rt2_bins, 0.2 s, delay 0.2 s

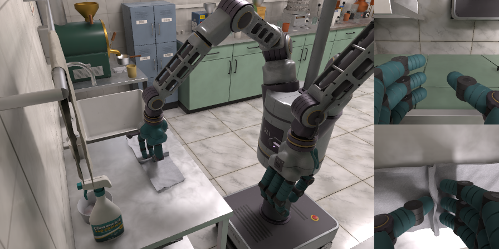R 746 -156 893, 0 -22 -97, 3 -97 22, 12, tips 0 -21 230, 37 18 233, 0 20 234, -37 18 233. L 448 404 991, 0 0 -100, -100 0 0, 39, tips 0 35 232, 37 -33 235, 0 -33 235, -37 -32 234. Camera 1034 857 1695, -36 -78 -52, -91 42 0

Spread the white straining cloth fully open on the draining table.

0 128 126 128 128 128 128 214 128 127 128 128 128 128 128 128 129 128 128 128 128 128 128 128 128 128 204 128 128 128 128 128 128 128 128 128 128 128 128
